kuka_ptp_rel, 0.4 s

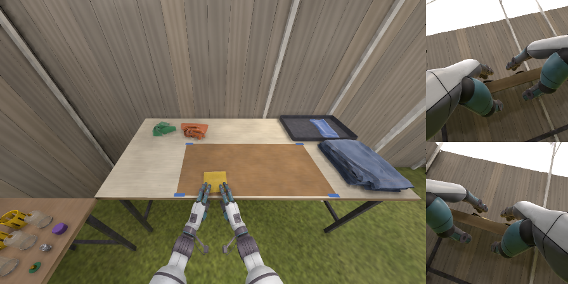R joints -13 7 -13 97 -10 20 23, 497 -52 754, 76 38 -52, 56 0 83, 87, tips 22 48 154, 33 152 143, 6 158 149. L joints -13 4 -13 96 -15 21 26, 498 27 753, 76 -40 -51, -56 0 -83, 87, tips 21 -48 153, 33 -153 142, 6 -158 148. Torso joints 563. Base. Head 0 42. Camera 118 0 1551, 74 0 -67, 0 -100 0

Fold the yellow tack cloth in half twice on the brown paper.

R: PTP_REL {A1 0.31, A2 -0.14, A3 0.10, A4 -1.31, A5 0.04, A6 1.05, A7 -0.13}
R: GRIP(86.8)
L: PTP_REL {A1 0.07, A2 -0.86, A3 0.76, A4 -1.17, A5 -2.13, A6 1.17, A7 1.48}
L: GRIP(87.7)
